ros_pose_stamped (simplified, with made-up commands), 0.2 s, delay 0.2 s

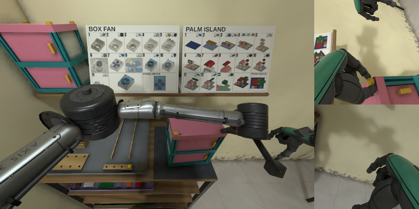R 301 -538 1001, 3 7 -100, 93 -37 0, 49, tips 15 3 125, 15 90 125, 6 43 74, -10 40 66, -21 39 60. L 344 -310 1087, 50 8 -86, -22 97 -4, 5, tips 15 -32 124, 16 -61 126, 7 -44 67, -10 -41 60, -21 -40 55. Base. Head -6 36. Camera 102 -10 1422, 78 -9 -61, -11 -99 0
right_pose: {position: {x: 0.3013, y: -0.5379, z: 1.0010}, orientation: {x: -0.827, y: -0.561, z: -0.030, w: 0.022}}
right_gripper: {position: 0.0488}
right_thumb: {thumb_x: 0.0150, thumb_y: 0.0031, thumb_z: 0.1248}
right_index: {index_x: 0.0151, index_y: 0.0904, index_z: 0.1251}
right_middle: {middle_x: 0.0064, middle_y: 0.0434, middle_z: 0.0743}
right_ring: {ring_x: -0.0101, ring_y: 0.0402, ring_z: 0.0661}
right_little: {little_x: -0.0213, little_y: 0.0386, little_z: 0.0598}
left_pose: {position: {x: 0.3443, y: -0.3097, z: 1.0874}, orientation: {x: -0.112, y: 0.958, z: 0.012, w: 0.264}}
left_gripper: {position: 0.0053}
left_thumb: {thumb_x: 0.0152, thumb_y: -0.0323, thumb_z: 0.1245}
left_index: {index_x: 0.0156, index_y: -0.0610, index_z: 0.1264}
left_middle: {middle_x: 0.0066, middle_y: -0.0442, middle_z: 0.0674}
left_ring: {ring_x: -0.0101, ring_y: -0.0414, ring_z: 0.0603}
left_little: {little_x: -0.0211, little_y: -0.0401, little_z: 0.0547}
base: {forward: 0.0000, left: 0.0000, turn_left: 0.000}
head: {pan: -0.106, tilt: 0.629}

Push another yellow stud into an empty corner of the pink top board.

right_pose: {position: {x: 0.3010, y: -0.5378, z: 1.0011}, orientation: {x: -0.827, y: -0.561, z: -0.030, w: 0.022}}
right_gripper: {position: 0.0485}
right_thumb: {thumb_x: 0.0148, thumb_y: 0.0031, thumb_z: 0.1248}
right_index: {index_x: 0.0150, index_y: 0.0904, index_z: 0.1251}
right_middle: {middle_x: 0.0065, middle_y: 0.0434, middle_z: 0.0744}
right_ring: {ring_x: -0.0102, ring_y: 0.0403, ring_z: 0.0661}
right_little: {little_x: -0.0212, little_y: 0.0386, little_z: 0.0598}
left_pose: {position: {x: 0.3439, y: -0.3096, z: 1.0874}, orientation: {x: -0.112, y: 0.958, z: 0.012, w: 0.264}}
left_gripper: {position: 0.0027}
left_thumb: {thumb_x: 0.0155, thumb_y: -0.0333, thumb_z: 0.1245}
left_index: {index_x: 0.0156, index_y: -0.0600, index_z: 0.1264}
left_middle: {middle_x: 0.0065, middle_y: -0.0443, middle_z: 0.0671}
left_ring: {ring_x: -0.0098, ring_y: -0.0421, ring_z: 0.0595}
left_little: {little_x: -0.0206, little_y: -0.0402, little_z: 0.0550}
